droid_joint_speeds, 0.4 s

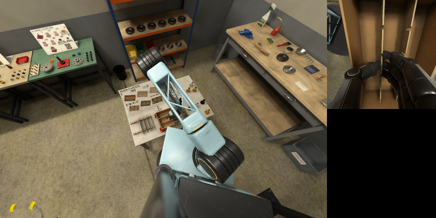R joints -50 72 -18 128 -39 -27 47, 409 199 53, 4 3 -100, 84 55 5, 0, tips 0 -11 175, 30 8 178, 0 8 178, -30 9 177. Torso joints 807. Base. Head 13 65. Camera 0 217 1136, 42 9 -90, 22 -98 0

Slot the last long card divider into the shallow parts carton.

[0.02, 0.01, 0.02, -0.02, -0.02, 0.02, 0.01, 1.00, 0.000, -0.054, 0.029, 0.000, 0.032, 0.015, 0.000, 0.038, 0.017, 0.000, 0.031, 0.014, 0.000, 0.000, 0.000, 0.000, 0.00, 0.00]
